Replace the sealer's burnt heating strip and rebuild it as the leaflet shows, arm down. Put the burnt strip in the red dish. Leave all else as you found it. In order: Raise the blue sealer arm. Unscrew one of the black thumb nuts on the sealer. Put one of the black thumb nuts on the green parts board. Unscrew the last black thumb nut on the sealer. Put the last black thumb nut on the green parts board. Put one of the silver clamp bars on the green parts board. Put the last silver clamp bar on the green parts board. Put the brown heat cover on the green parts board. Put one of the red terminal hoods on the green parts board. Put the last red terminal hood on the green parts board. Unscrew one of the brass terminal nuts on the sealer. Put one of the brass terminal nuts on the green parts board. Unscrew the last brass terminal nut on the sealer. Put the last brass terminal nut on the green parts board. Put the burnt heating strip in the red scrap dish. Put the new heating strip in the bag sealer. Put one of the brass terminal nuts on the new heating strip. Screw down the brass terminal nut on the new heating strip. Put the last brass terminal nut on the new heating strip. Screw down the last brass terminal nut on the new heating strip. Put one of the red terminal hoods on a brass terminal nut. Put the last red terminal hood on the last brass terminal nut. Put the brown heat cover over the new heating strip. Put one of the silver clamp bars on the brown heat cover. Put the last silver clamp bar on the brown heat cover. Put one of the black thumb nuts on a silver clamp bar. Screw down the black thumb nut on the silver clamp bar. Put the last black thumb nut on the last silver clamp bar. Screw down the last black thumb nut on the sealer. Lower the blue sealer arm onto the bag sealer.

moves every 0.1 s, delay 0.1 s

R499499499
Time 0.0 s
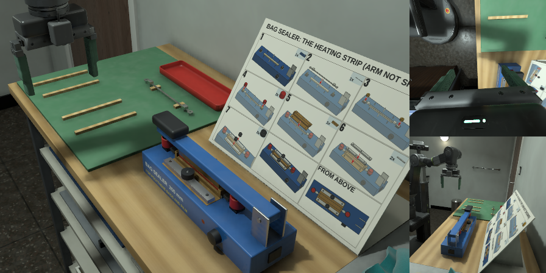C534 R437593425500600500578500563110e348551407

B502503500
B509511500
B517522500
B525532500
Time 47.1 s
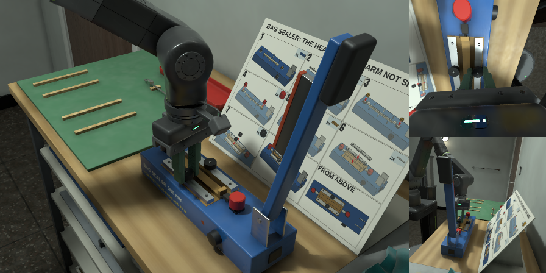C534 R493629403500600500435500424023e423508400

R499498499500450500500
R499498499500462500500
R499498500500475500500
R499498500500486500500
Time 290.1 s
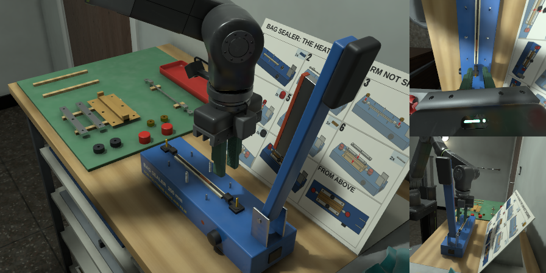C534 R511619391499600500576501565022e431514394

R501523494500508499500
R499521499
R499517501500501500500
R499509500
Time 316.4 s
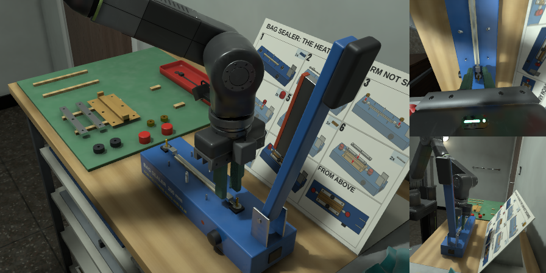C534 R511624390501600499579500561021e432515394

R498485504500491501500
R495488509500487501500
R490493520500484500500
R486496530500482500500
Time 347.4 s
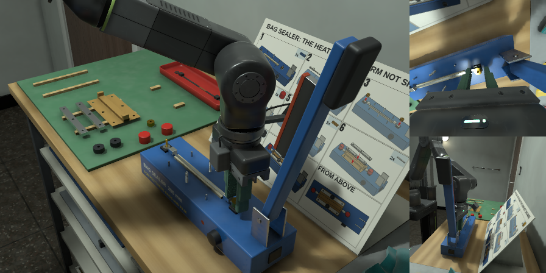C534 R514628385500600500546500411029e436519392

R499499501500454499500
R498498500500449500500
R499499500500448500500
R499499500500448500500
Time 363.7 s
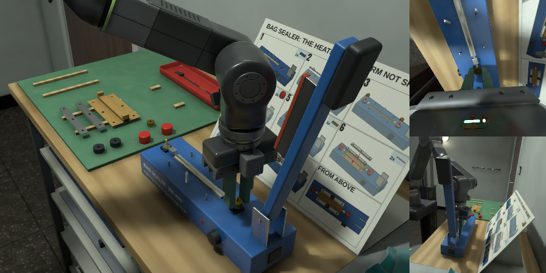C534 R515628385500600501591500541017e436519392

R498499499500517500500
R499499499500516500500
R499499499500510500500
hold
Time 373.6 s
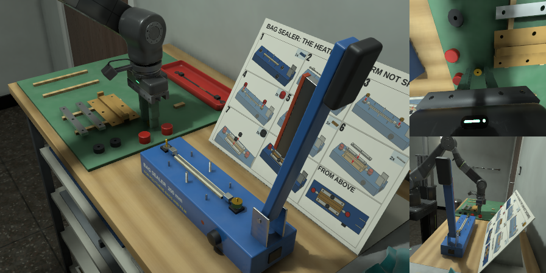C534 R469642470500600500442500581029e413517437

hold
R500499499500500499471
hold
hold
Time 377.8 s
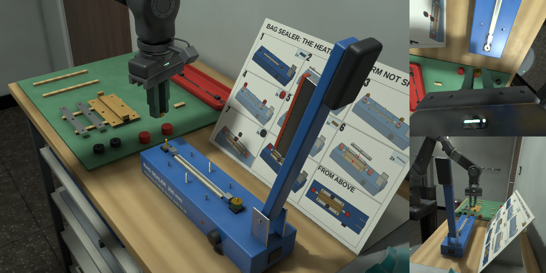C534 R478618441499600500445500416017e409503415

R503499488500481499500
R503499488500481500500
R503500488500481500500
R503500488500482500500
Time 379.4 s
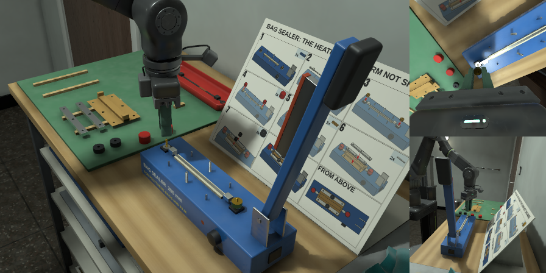C534 R482622429500600500520500402017e413504411

hold
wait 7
R499500499
R499501499
R499502499
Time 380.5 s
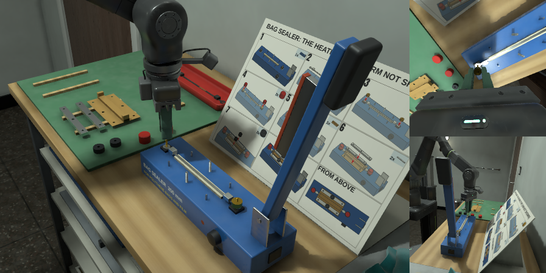C534 R482623429500600500520500402017e413504411

R500502500
R500503500
R499503500
R499503499
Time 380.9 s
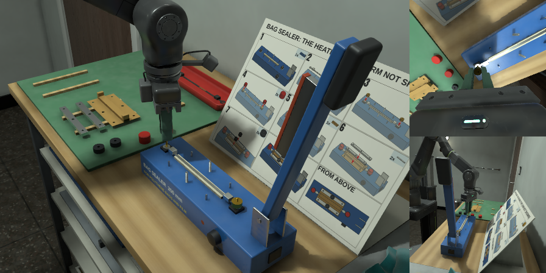C534 R482624429500600500520500402017e414505412

R499503499
R499503499
R499503499
R499504499
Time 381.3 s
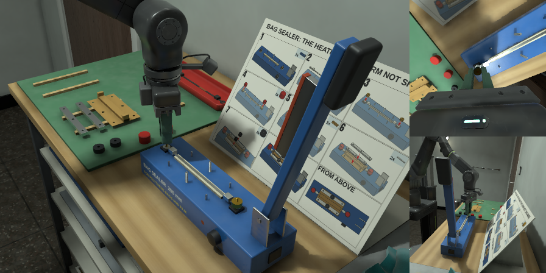C534 R482626429500600500520500402017e414505412

R499504499
hold
hold
hold
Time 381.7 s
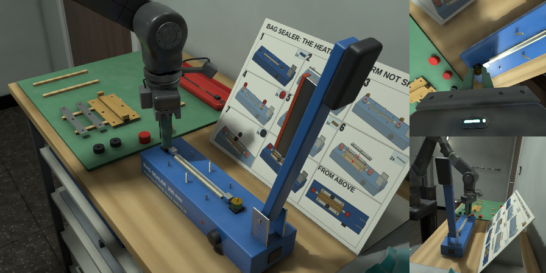C534 R482627429500600500520500402017e415506412

R500501500
hold
R500501499
R499501499
R499501499
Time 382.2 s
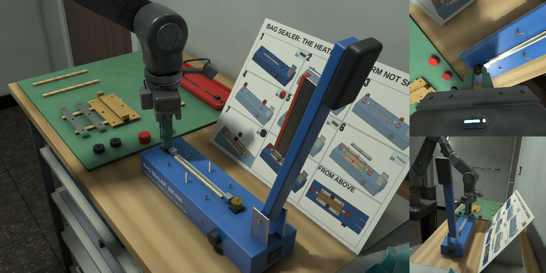C534 R482628429500600500520500402017e415506413

R500501499
hold
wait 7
R500500499500502500500
R500500499500510500500
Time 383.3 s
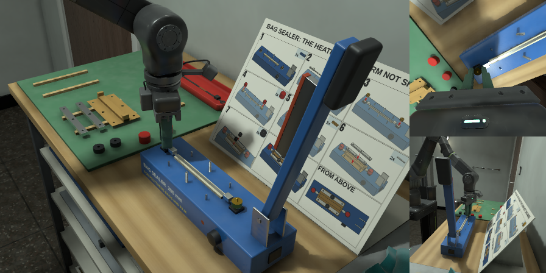C534 R482628429500600500520501402017e416506413

R500500499500520500500
R500500499500534500500
R500500499500546500500
R500500499500551500500
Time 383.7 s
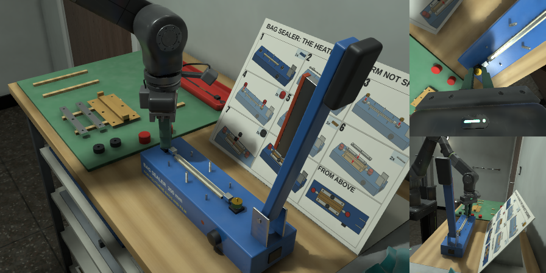C534 R482628429500600501482501402017e416506413

R500500499500552500500
R500500499500553501500
R500500499500553501500
R499500499500552500500
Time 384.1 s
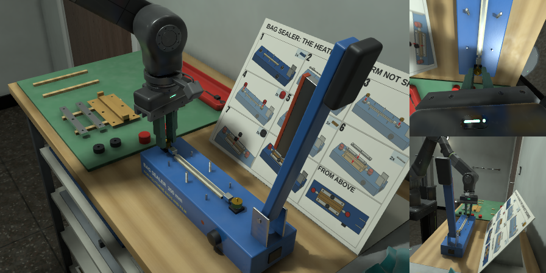C534 R482628430500600501418500442017e416506412

R499500499499552500500
R499500499499552501500
R499500499500552501500
R499500499500552501500
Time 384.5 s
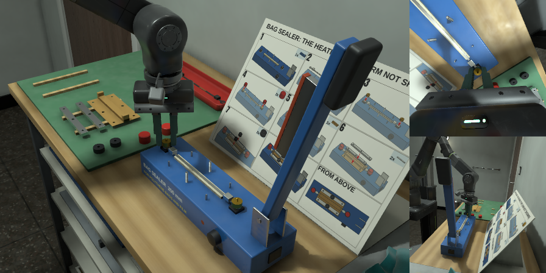C534 R482628430500600500401500515017e416506413

R499500499500552501500
R499500499500552501500
R498500499500552501500
R498500499500552501500
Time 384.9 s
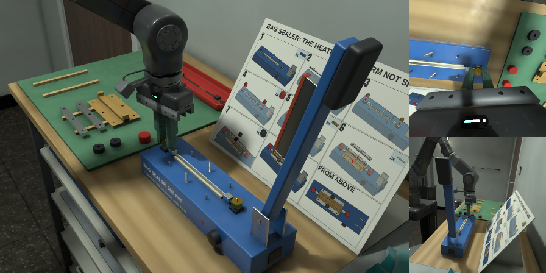C534 R482628430500600500440500580017e416506413

R498500499500552501500
R498500499500552501500
R498500499500552501500
R498500500500553501500
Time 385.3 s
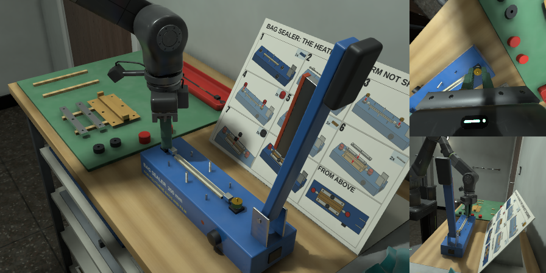C534 R482628429500600500513500599017e416506413

R498500500500553501500
R498500500500552500500
R498500500500552500500
R499500500500552501500
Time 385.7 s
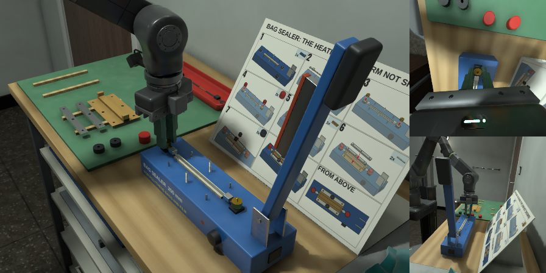C534 R482628429500600500579500562017e416506413

R499500500500552501500
R499500500500552500500
R499500500500552500500
R499500500501552500500
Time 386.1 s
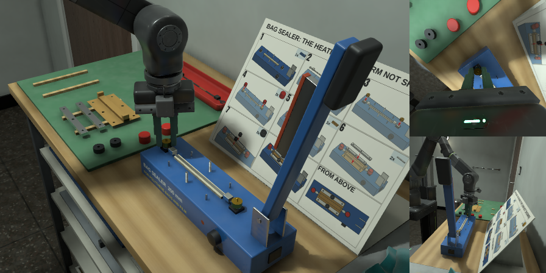C534 R482628429500600500599500490017e416506413

R499500500501550500500
R499500500500539501500
R499500500500525501500
R499500500501514500500
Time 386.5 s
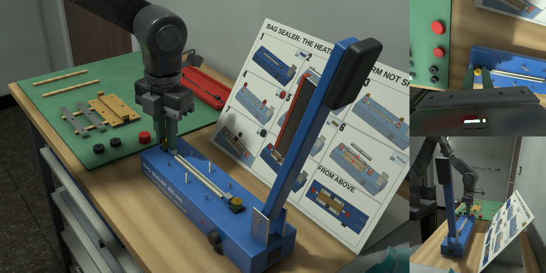C534 R482628429500600500574500432017e416506413

R499500500501508500500
hold
hold
R499499500
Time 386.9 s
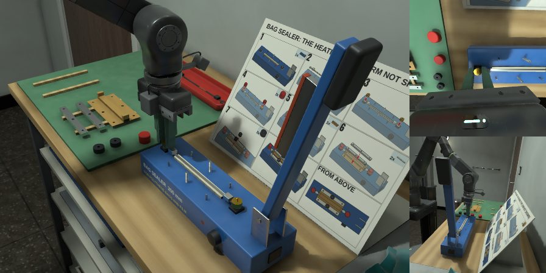C534 R482628429500600500566500425017e416506413

R500499500500500500515
R500499500500500500512
hold
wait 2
R499499499
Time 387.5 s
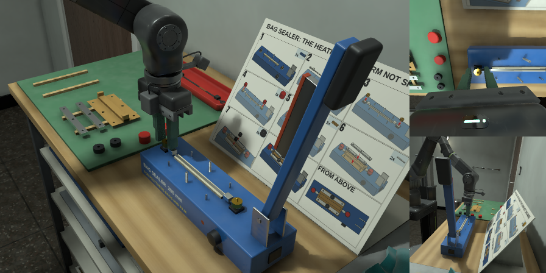C534 R482628430500600500566500425029e416506413

R499499499500498500500
R499499499500490500500
R499499499500480500500
R499499499501466500500
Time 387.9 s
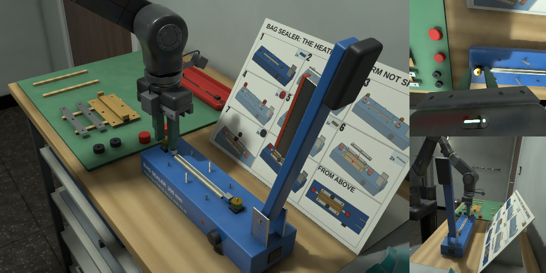C534 R482628429500600500577500436029e416506413

R499500499501454500500
R500500499500449500500
R500500499500447499500
R499499499500447499500
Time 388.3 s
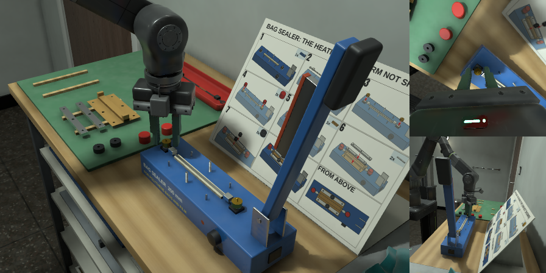C534 R482628429500600500600500503029e416506413

R499499499500448500500
R499499500500448500500
R500500500501448500500
R499499499501447500500
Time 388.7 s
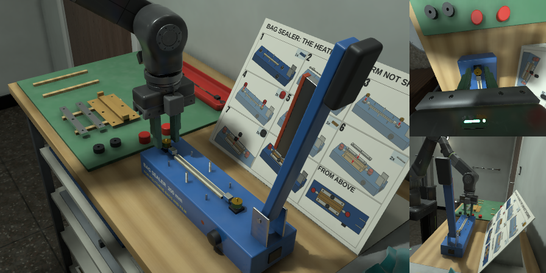C534 R482628430500600501569500572029e416506412

R499499499500447500500
R499499499500448499500
R500500499500448499500
R500500499500448500500
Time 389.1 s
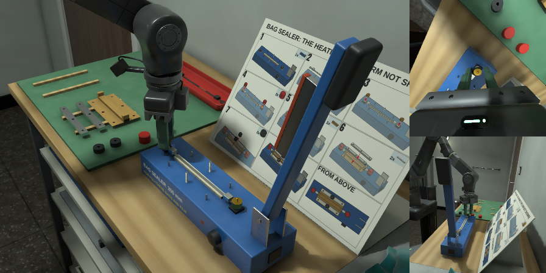C534 R482628429500600501499499600029e415506412

R499500499500447500500
R499499499500447500500
R499499499500448500500
R500499500500448499500
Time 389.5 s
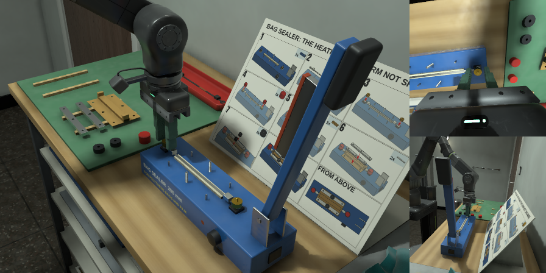C534 R482628429499600500429499570029e416506412

R500500500500448499500
R499499499500448500500
R499499499500447500500
R499499499501447500500
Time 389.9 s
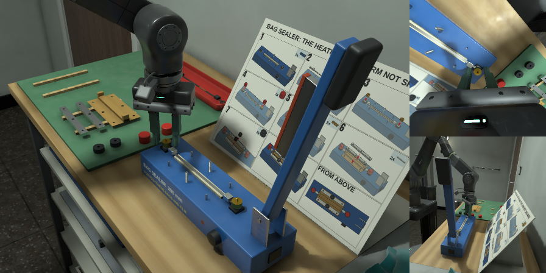C534 R482628429500600500400500500029e416506413

R499500500501448500500
R500500499500448499500
R499500499500447499500
R499499499500447500500
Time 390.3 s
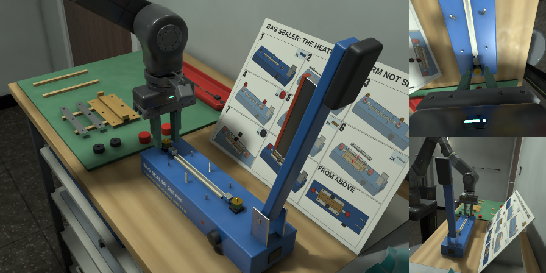C534 R482628429500600500429500430029e416506412

R499499500500448500500
R500500500501448499500
R499500499501450499500
R499499499500462500500
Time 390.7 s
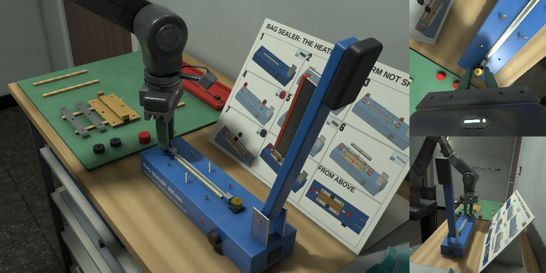C534 R482628429500600501497501400029e416506412

R499499499500475500500
R500499499500488500500
R500499499500496500500
hold
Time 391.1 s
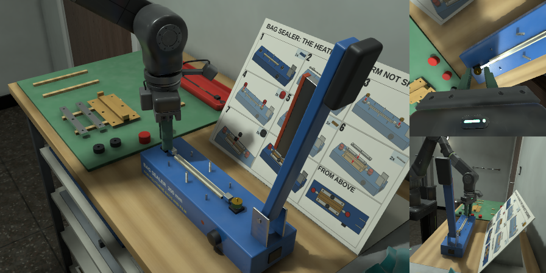C534 R482628429500600500521501402029e416506412

hold
R499500499500501500471
hold
hold
hold
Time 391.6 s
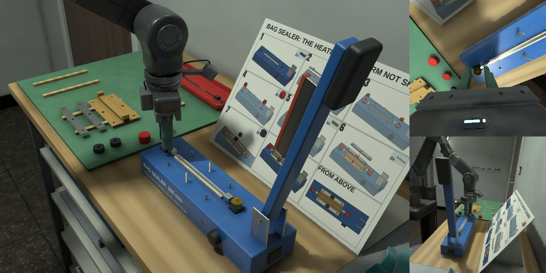C534 R482628429499600500520501402018e416506413

hold
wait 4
R499499499500501500500
R499500499500509500500
R499500500500520500500
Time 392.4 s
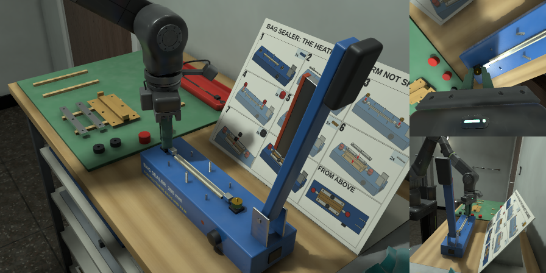C534 R482628429499600500515501401017e416506413

R499500499500535500500
R499500499500546500500
R499500499500551500500
R499500499500552500500
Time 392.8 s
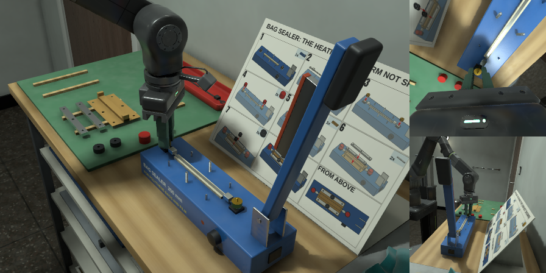C534 R482628429500600501455501411017e416506412

R499500499500552500500
R499500499500552501500
R499500499500552501500
R499500499500552501500
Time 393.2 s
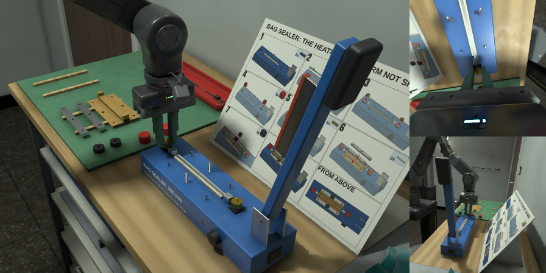C534 R482628430500600501405500468017e416506412

R499500499500552501500
R499499499500552501500
R499499499500552501500
R499499499500552501500
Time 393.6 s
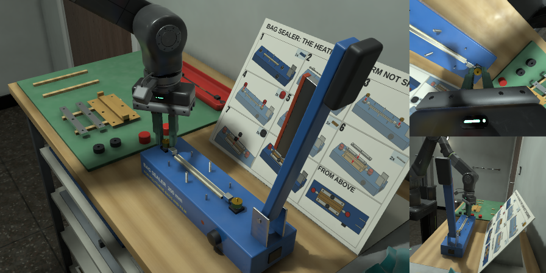C534 R482628430500600501410500543017e415506412

R499499499500552501500
R499499499500552501500
R499499499500552501500
R499499499500552501500
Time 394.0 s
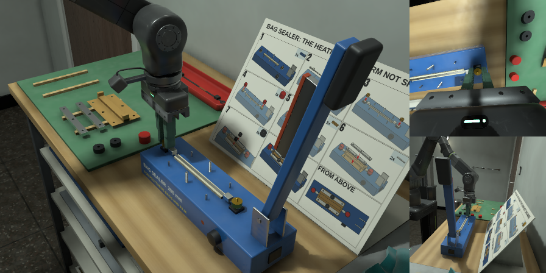C534 R482628430500600500465500594017e415506413

R499499499500552501500
R499499499500552501500
R499499499500552500500
R499499499500552500500
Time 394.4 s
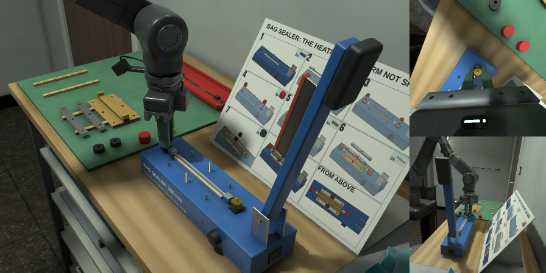C534 R482628429500600500540500591017e416506413

R499499500500552500500
R499499500500552500500
R499499500500552501500
R499499500500553501500
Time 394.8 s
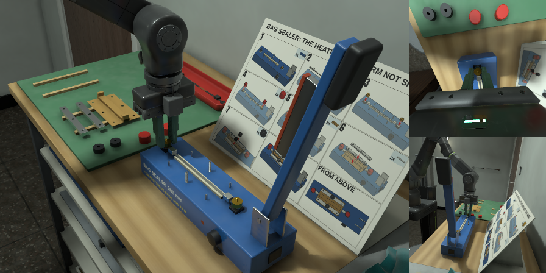C534 R482628429500600500593500537017e416506413

R499499500500553500500
R499499500500552500500
R499499500500552500500
R499499500500550500500
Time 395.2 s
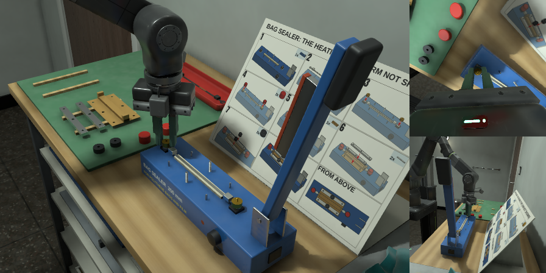C534 R482628429500600501592500461017e416506413

R499499500500538500500
R499499500500525500500
R499499500500514500500
R499499500500507500500
